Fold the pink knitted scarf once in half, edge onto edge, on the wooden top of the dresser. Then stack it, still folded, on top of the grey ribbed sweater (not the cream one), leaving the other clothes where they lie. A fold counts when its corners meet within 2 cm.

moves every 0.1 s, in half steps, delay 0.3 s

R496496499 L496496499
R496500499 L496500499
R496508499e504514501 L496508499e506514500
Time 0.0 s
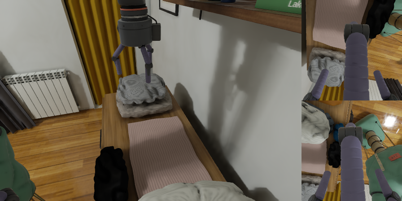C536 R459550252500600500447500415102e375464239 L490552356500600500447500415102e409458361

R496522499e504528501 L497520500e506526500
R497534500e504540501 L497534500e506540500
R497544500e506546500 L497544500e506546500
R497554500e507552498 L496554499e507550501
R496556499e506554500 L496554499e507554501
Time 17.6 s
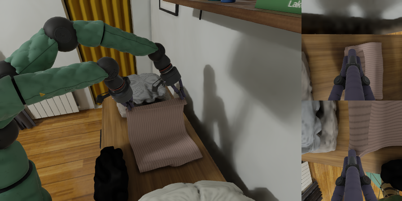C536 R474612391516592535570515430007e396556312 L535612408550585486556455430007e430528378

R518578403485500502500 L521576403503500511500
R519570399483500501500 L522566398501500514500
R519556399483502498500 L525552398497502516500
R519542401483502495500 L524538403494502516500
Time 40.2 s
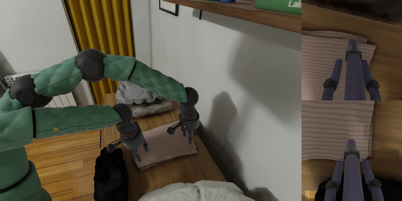C536 R485646354519598508579490440044e404561301 L543646376516599507579492440043e453547363

R497524500 L499524501
R496524499 L497522500
R496516499 L497516500
R496506499500500500497 L497506500
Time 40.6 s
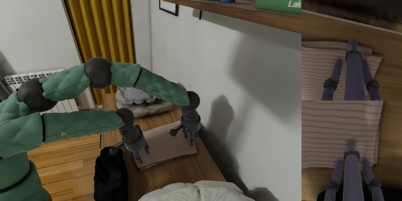C536 R486653356519598508579490440044e405567303 L546653378516599507579491440043e457554364

R496498499500500500496
R496500499500500500509
hold
hold
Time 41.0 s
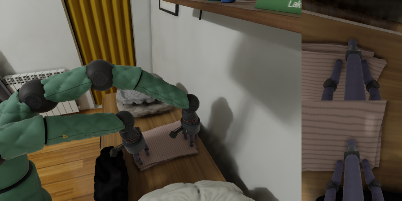C536 R485655356519598508579490440044e405569303 L546656378516598507579491440043e457556364

hold
hold
hold
R494500500500500500490 L494498500500500500490
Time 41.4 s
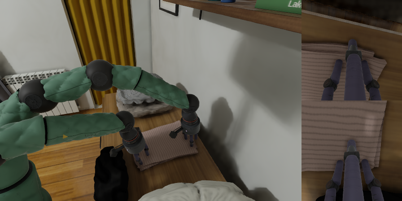C536 R485655356519598508579490440043e405569303 L546656378516598507579491440043e457556364

R493500502500500500490 L492498503500500500490
R489500503500500500490 L489500506500500500490
R486500506 L486500506
R485500508 L486500506500500500490
R486500506500500500490 L486500506500500500490
R486502506500500500490 L486500506500500500490
R487502505500500500490 L487500505500500500490
